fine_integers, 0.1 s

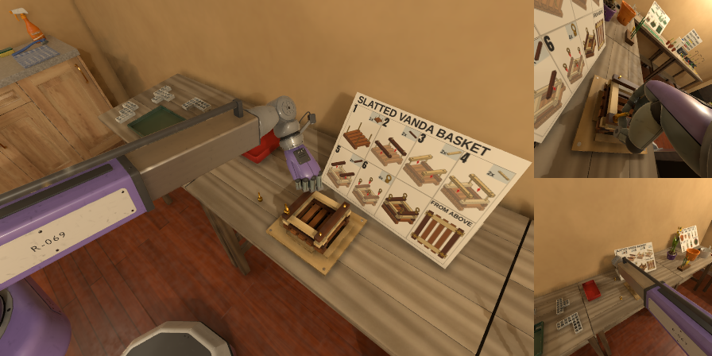R 714 -285 882, 1 0 -100, -51 -86 -1, 0, tips 17 37 104, 19 58 104, 6 36 87, -8 31 78, -18 32 71. Base. Camera 262 -527 1485, 51 45 -73, 54 -83 -14
71444,-28473,88204,-30221,8311,-164,0,1732,3733,10409,1884,5836,10397,641,3636,8714,-846,3121,7835,-1832,3213,7055,0,0,0

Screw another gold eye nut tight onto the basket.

71586,-28593,88094,-31016,4983,16,953,1832,2533,10609,1684,6836,10497,636,3635,8720,-843,3098,7840,-1805,3235,7101,3,-3,1
